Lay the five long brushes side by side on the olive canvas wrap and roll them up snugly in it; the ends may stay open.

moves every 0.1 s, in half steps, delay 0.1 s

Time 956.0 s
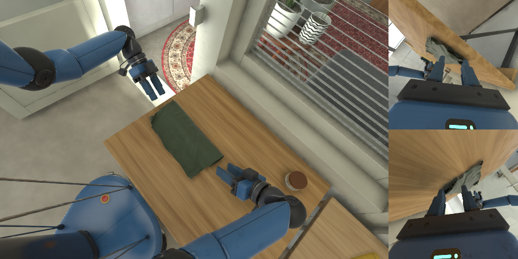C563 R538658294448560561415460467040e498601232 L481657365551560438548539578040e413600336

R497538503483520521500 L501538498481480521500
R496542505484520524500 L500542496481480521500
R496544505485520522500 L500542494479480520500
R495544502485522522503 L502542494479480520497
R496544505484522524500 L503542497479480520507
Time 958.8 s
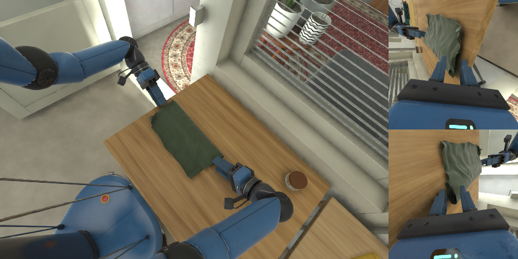C563 R533662300446554565466416541034e500599234 L484662359553554435465584542034e414600336

R488542515 L510540485
R488540515 L510540485
R489540513 L510540487
R491540512 L508540490
R491540512 L507538492
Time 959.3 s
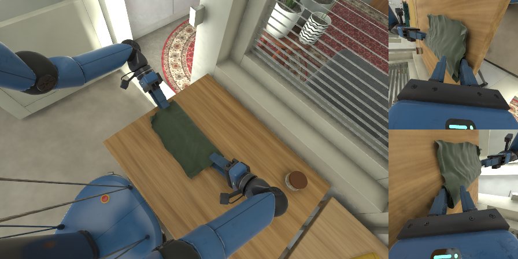C563 R530663303446554565466416541033e498600235 L487662355553555435465584542034e414601334

R491538512 L507538492
R493536508 L507536494
R496536505 L504534495
R497536501
hold
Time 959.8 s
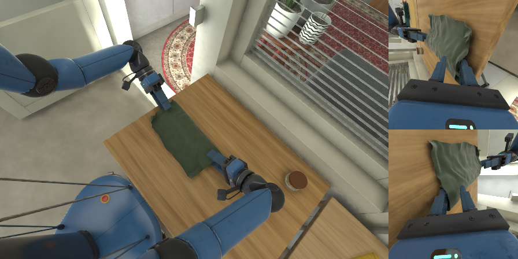C563 R528662306446554565466416542034e497600236 L489661354553554435465584542034e414601332

hold
R500540500
R500540500500500500503 L500540500500500500503
L501538498
R499538502500500500497 L503538499500500500497
hold
R499540502500500500493 L501540498500500500492
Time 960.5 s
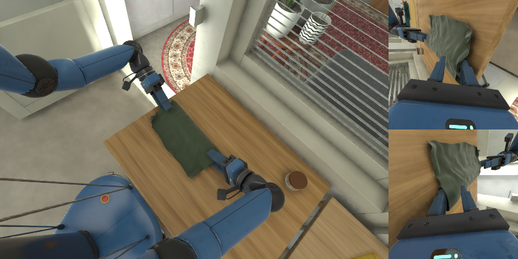C563 R528662306446554565466416541036e496600236 L489661354553554435465584542037e414602332

L501540496
R497540501 L501538496
R497538501 L501538496
R497538501 L501538496
R497540501
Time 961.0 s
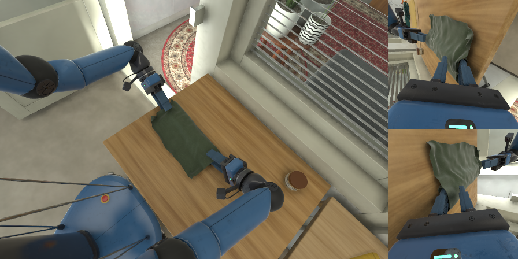C563 R528662306446554565466416541030e496601236 L489661353553554435465584542029e414602332

R499540502500500500503 L500540500500500500503
R500540500 L500540500
hold
R498540499500500500496
L500540500500500500503
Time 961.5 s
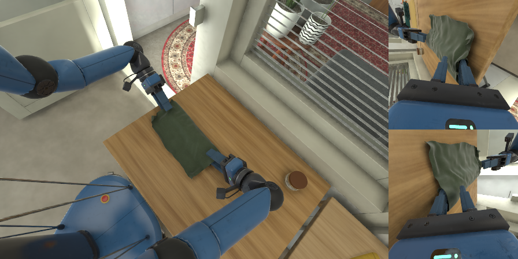C563 R528662307446554565466416541032e496601236 L490661353553554435465584542032e414602332

L500540500500500500495
hold
hold
hold
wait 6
L501540503
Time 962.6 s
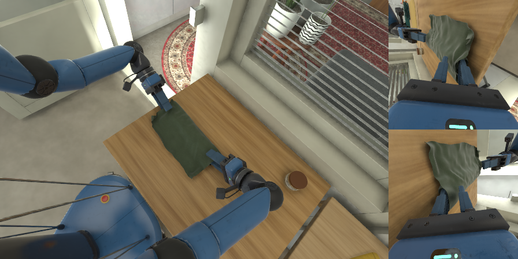C563 R528662307446554565466416541028e496601236 L490661353553554435465584542027e414602332

L503540503
L504538506
hold
L503540503
L503540503
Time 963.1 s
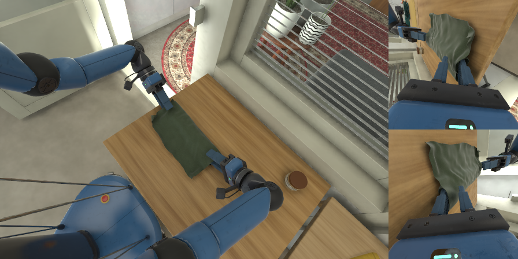C563 R528662307446554565466416541028e496601236 L490661354553554435465584542027e415601333

hold
hold
hold
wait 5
R500538500500500500497 L498540499500500500497
R501538498500500500507
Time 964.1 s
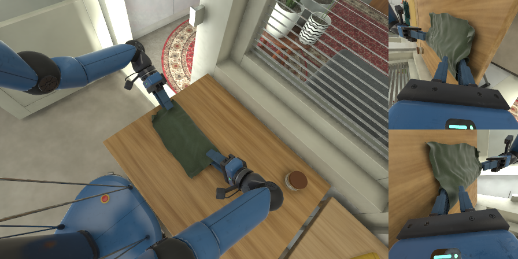C563 R528662307446554565466416541028e496601236 L491661354553554435465584542027e416600334

R501540498 L500540500
R501540498
hold
R500540500500500500497 L500540500500500500497
R501540498
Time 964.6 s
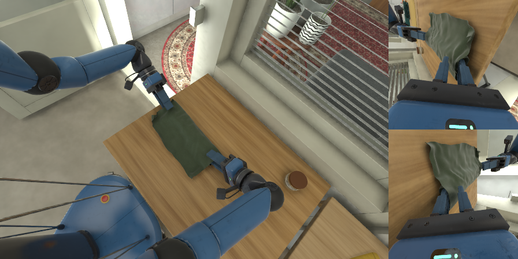C563 R528662306446554565466416541025e496601236 L491661354553554435465584542024e416600334

hold
R501540498 L498540499
R500540500500500500496 L498540499500500500497
R500540500
R500540500500500500497 L499540502500500500497
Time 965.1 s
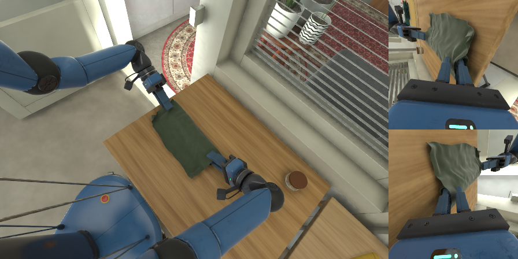C563 R528662306446554565466416541018e496600236 L490661354553554435465584542018e416600334

R503542499 L499542502
hold
hold
hold
R498540499501500498496 L498540499501500498496
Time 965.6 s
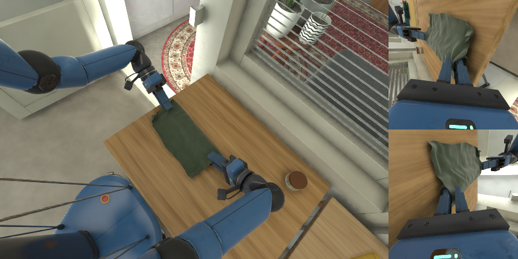C563 R529662306446554565466416542015e497600236 L490662354553554435465584542015e416600334

R499540497
hold
L500540500
hold
hold
R500540500500500500497 L500540500500500500497
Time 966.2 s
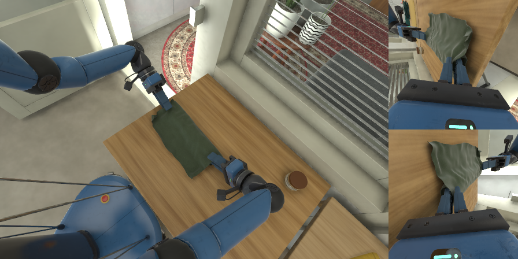C563 R529663306447554565465416541011e496601236 L490662354554554435466584542011e416600334

R501542498500500500490 L497542501500500500494
hold
R501542498 L497542501
R501542496 L497544501
R503544497 L499544504
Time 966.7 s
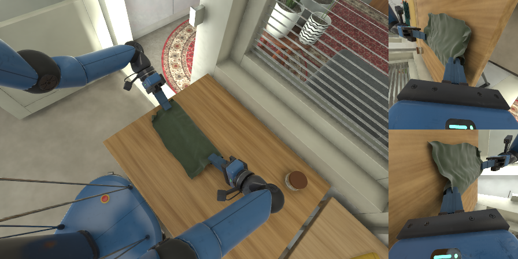C563 R529663305447554565465416541002e497600236 L490662355554554435466584542003e416600334

hold
hold
hold
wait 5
R500540500 L500540500
R500538500 L500538500
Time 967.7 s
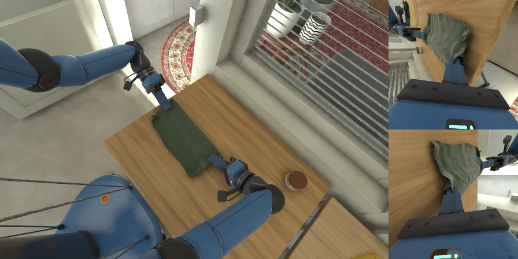C563 R529663305447553566465415541002e498600236 L490663355554554435466584542003e416600335

R500536500 L500534500
R500534500 L502532501
R500534500 L501532498
R500532500 L501530498
R500530500 L500530500
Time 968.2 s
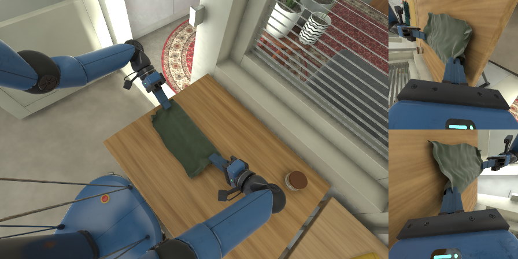C563 R529662305447554565465416541002e497601235 L490661355554554435466584542002e416600334

R500530500 L499528502
R500530500 L497528501
R498528499 L498530499
R499528497 L500530500
R499530497 L500530500
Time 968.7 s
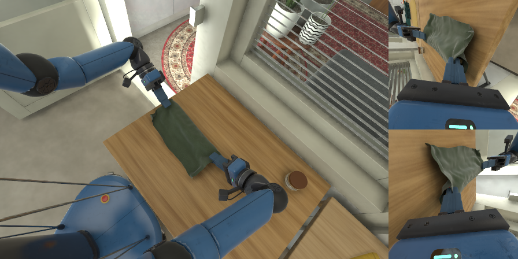C563 R529659305447554565465416541002e495601235 L490658355554554435466584542002e415601333

hold
R500538500
hold
hold
hold
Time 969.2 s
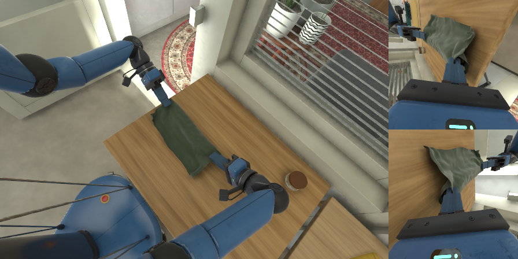C563 R529658305447554565465416541002e494602234 L490657355554554435466584542002e414601332

hold
hold
hold
hold
L500538500
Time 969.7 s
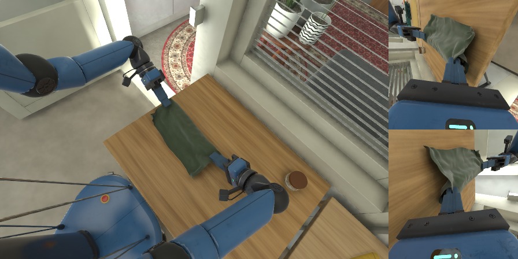C563 R529658305447554565465416541002e494602234 L490657355554554435466584542002e414601332

R500536500 L500536500
R500534500 L501534498
R498532499 L501532498
R498530499 L498528499
R500528500 L497526501
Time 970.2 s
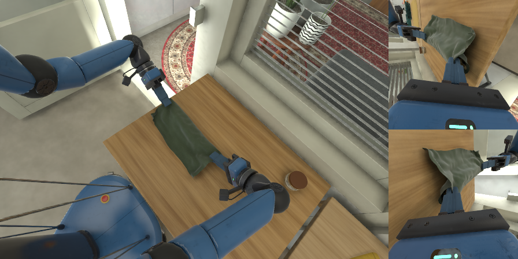C563 R529657305447554565465416541002e494602234 L490656355554554435466584542002e414602332

R500526500 L497526501
R501526498 L500526500
R501526498 L502526501
R500526500 L500526500
R500526500 L500524500
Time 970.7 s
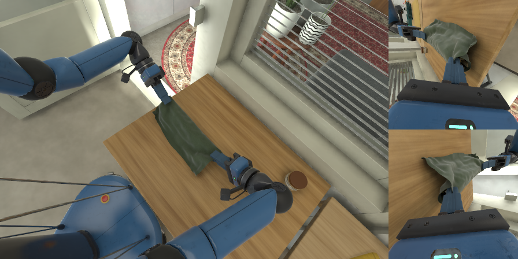C563 R529653305447554565465416541002e493603233 L490652355554554435466584542002e413602331

R500526500 L498524499
R500526500 L498526499
R498528499 L498528499
R498528499 L500528500
R498530499 L500530500
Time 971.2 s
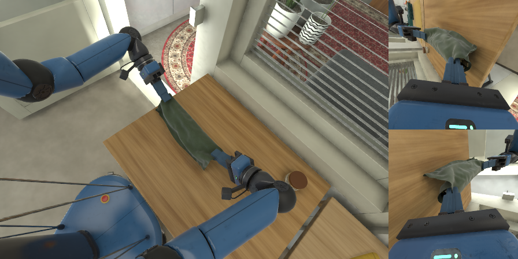C563 R529650305447554565465416541002e492603233 L490649355554554435466584542002e412603330

R500532500 L500532500
R500534500 L500534500
hold
hold
hold
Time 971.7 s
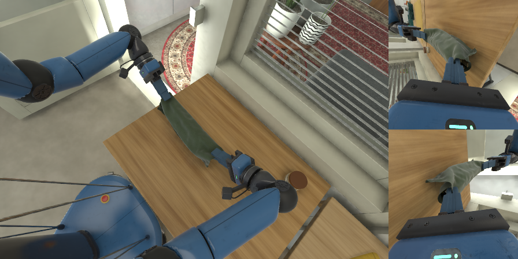C563 R529648305447554565465416541002e491603233 L490647355554554435466584542002e412603330

hold
hold
hold
hold
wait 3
R502536501 L500538500
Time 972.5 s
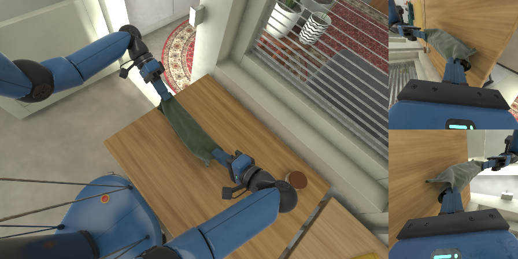C563 R529648305447554565465416541002e491603233 L490647355554554435466584542002e412603330

R504534501 L499536502
R503534503 L502534501
R501534503 L504532501
R502534501 L504532501
R504532501 L504532501
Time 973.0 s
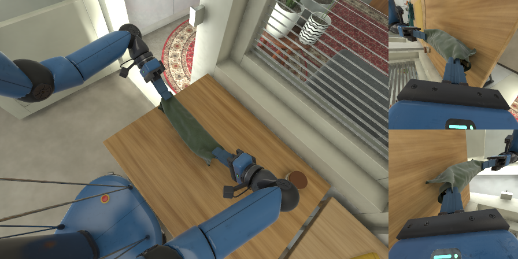C563 R530647306447554565465416541002e492603233 L490646356554554435466584542002e412603330

R503530503 L503532503
R503530503 L503530503
R505528504 L505528504
R507526505 L507528505
R507526505 L508526507
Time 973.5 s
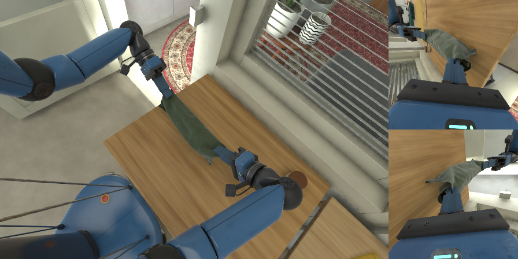C563 R531645306447554565465416541002e493603234 L491644356554554435466584542002e413602330

R509526506 L508526507
R510524508 L510526508
R509524510 L510524508
R511526511 L510524508
R515528512 L513526511
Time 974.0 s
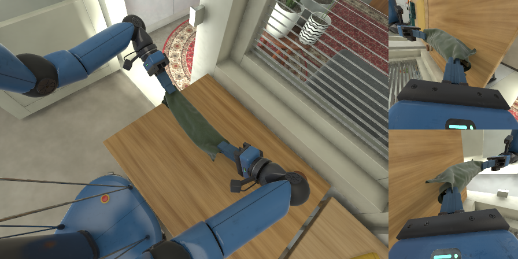C563 R533641309447554565465416541002e495601235 L494640359554554435466584542002e415601333

R520526514 L518526515
R521528517 L519528516
R519530516 L519530516
R513536510 L513536511
R499546497 L498546499
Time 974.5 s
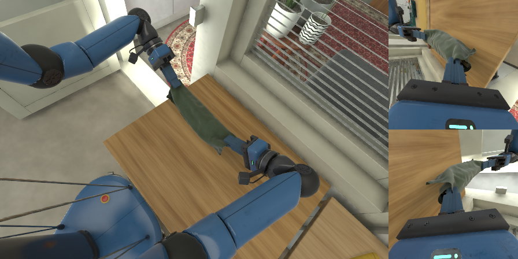C563 R538638313447554565465416541002e500598238 L498637363553554435466584542002e419598337

R484556485 L484556485
R478558480 L479556483
R481556482 L480554486500500500500
R482556485 L482556486
R484554487 L484554487
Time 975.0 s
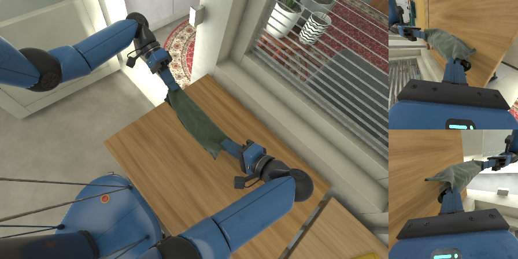C563 R535642310447554565465416541002e497600236 L495641360553554435466584542002e417600335

R484554487 L482554486
R482554485 L481554484
R481552484 L482550485
R481550484 L482548485
R484548485 L482548485
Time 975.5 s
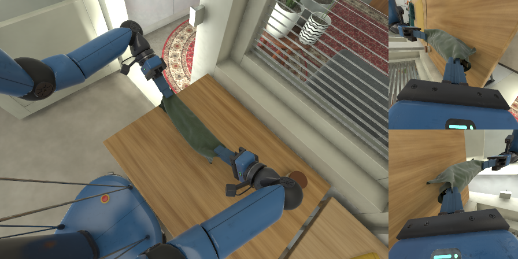C563 R530646306447554565465416541002e492603233 L491645356553554435466584542002e413603330

R484546487 L482548485
R485546488 L485546490
R485546488 L487546490
R487544490 L488544491
R488542491 L488544491
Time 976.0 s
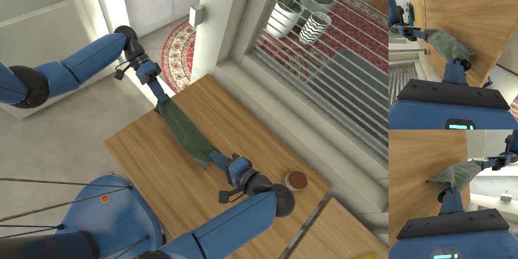C563 R526648302447554565465416541002e488605231 L486647353553554435466584542002e409605326

R490544492 L490544492
R492544493 L492542493
R494542493 L494542493
R493542495 L494542493
R493542495 L494540493
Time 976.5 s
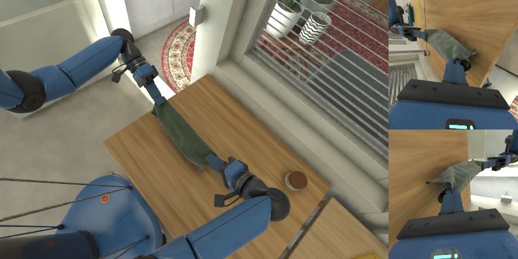C563 R524649300447554565465416541002e485606229 L484648351553554435466584542002e407606324

R493542495 L493540495
R495540496 L495542496
R497540497 L494542498
L496540499
hold
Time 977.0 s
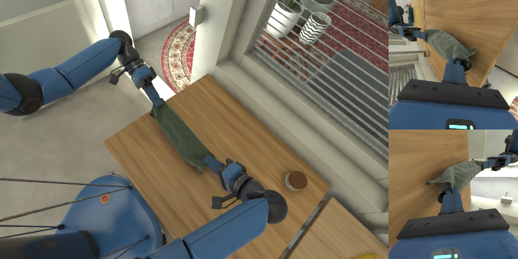C563 R522650299447554565465416541002e483607228 L483648349553554435466584542002e406607322

hold
hold
hold
hold
hold
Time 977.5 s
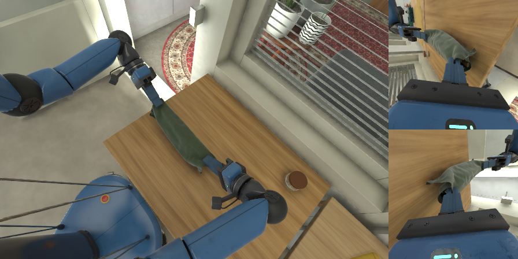C563 R522650299447554565465416541002e483607228 L482648349553554435466584542002e406607322

hold
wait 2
R498540499
R496540499 L496540499
R497540497 L495542496
R495542496 L495542496
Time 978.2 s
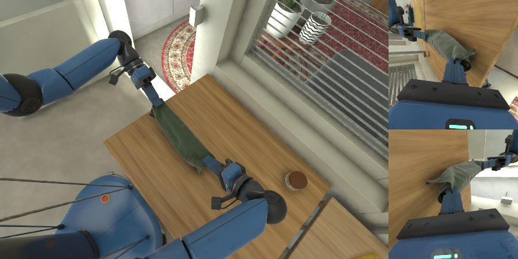C563 R522650299447554565465416541002e483607228 L482648349553554435466584542002e406607322

R494542493 L493542495
R492544493 L491544494
R490544492 L490546492
R490544492 L491544490
R488544491 L488544491
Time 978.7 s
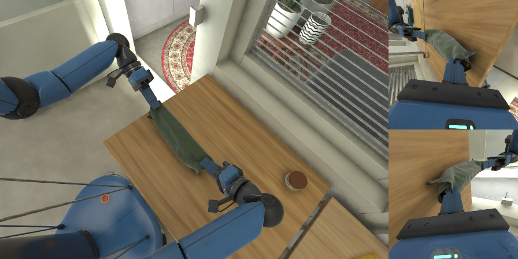C563 R520651297447554565465416541002e481607227 L480650347553554435466584542002e405607320

R487544490 L488546491
R487544489 L487546490
R489544489 L487544490
R489544489 L488544491
R488544491 L489544489
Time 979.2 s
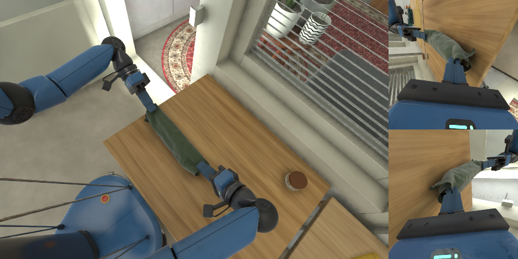C563 R517652295447554565465416541002e478608225 L477651345553554435466584542002e402608317

R490542492 L490544492
R492542493 L491542494
R494542493 L493540495
R495542496 L494542493
R494540498
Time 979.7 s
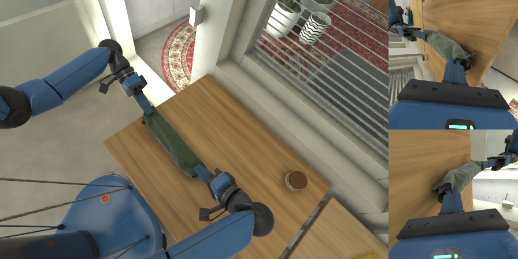C563 R514653293447554565465416541002e475609224 L475652343553554435466584542002e401609315

R496540499
L498538499
hold
hold
hold
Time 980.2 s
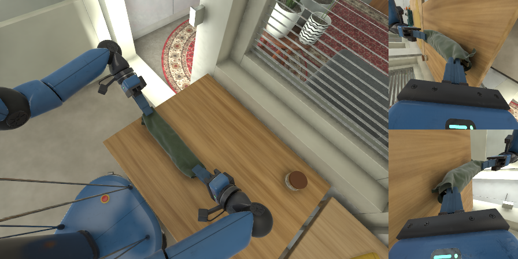C563 R514653293447554565465416541002e474609223 L474652343553554435466584542002e400609314

hold
hold
R499540497
R497540497 L496540499
R495540496 L494542498
R495542496 L494542498
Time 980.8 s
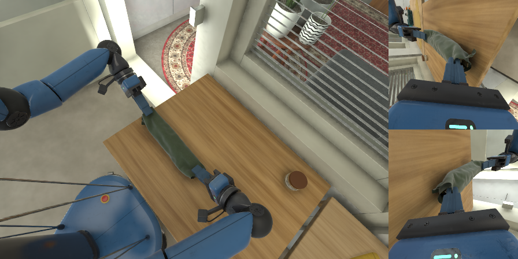C563 R513653292447554565465416541002e474609223 L474652342553554435466584542002e400609314

R493542495 L495542496
R493542495 L493544495
R492542493 L490546492
R490544492 L489544489
R487546490 L489544489
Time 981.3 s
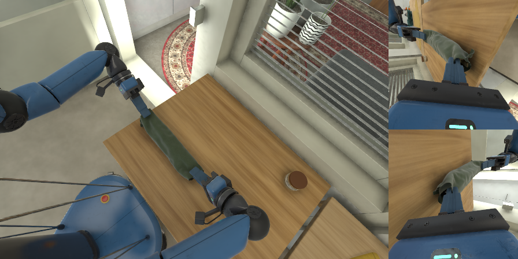C563 R512654291447554565465416541002e472610222 L472654341553554435466584542002e399609313

R487544489 L489546489
R487542489 L488544491
R487542489 L488542491
R487544489 L488542491
R489544489 L488544491
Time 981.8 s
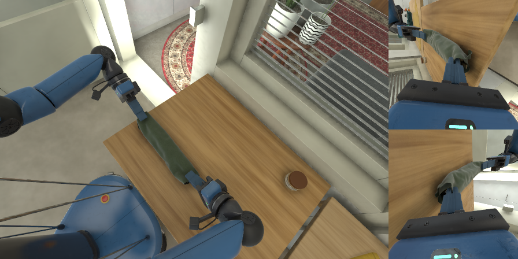C563 R508655288447554565465416541002e469610221 L469655338553554435466584542002e397610310

R490542492 L488544491
R491540494 L490542492
R493540495 L492542493
R495540496 L495542496
R497540497 L496540499
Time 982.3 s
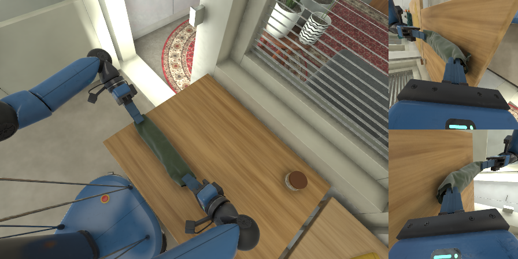C563 R506656286447554565465416541002e466610219 L466656336553554435466584542002e395610307

hold
R498540499 L499540497
hold
hold
hold
